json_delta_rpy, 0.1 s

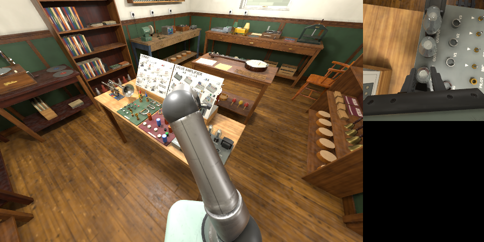R 556 62 132, -13 -39 -91, -95 31 0, 29. Head 5 46. Camera 13 156 718, 70 6 -72, 8 -100 0

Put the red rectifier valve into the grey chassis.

{"arm": {"position": {"x": -0.9, "y": -1.0, "z": -2.3}, "grip": 0.19}}
